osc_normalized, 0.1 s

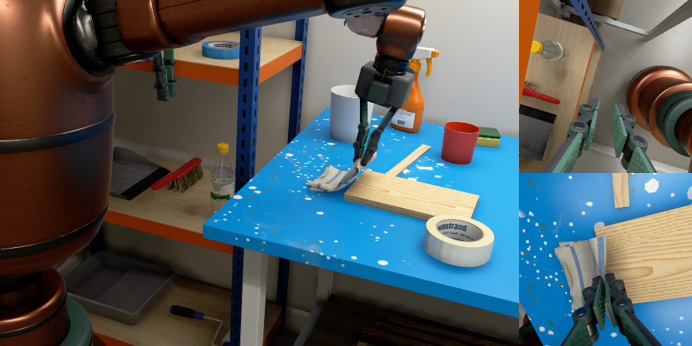R 412 -569 77, 0 16 -99, -5 -99 -16, 3. L 439 -97 135, 6 -4 -100, -100 -3 -5, 20. Camera -709 -777 522, 85 33 -41, 38 -92 5

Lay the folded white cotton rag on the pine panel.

[-0.001, -0.044, -0.001, 0.014, -0.006, -0.007, 1.00, 0.000, 0.000, 0.000, 0.000, 0.000, 0.000, 0.71]
